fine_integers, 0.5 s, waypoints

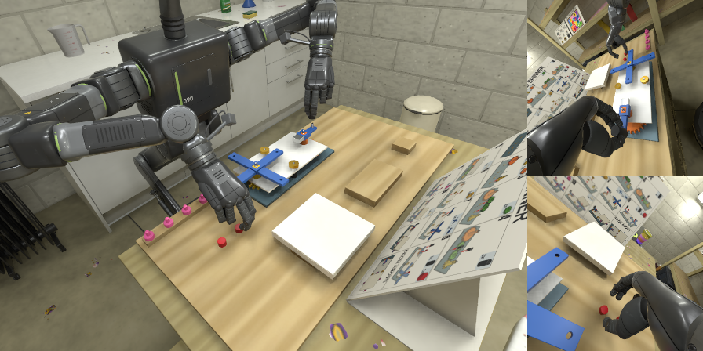R 521 -228 59, 0 0 -100, 100 -1 0, 40, tips 15 19 125, 23 74 126, 7 74 125, -10 40 66, -22 39 60. L 434 158 127, -1 0 -100, -54 84 0, 14, tips 15 -32 125, 24 -59 125, 6 -61 126, -10 -42 57, -21 -41 51. Base. Camera 879 -467 519, -57 52 -64, 72 69 -8
52102,-22791,5933,22297,22119,-19,4015,1459,1917,12464,2333,7423,12575,670,7443,12509,-970,3997,6571,-2171,3912,5990,43403,15767,12669,8736,-30122,-22,1359,1510,-3153,12450,2400,-5938,12529,637,-6088,12603,-958,-4155,5727,-2149,-4124,5136,0,0,0

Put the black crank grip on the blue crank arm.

52044,-22792,5988,22298,22121,7,4034,1468,1897,12465,2330,7428,12573,673,7447,12506,-970,4000,6584,-2157,3912,5995,45031,13954,13226,8749,-30152,18,58,1613,-4889,11865,2236,-5194,12260,628,-5181,12195,-1059,-4223,5605,-2130,-4169,5092,9,-6,-3
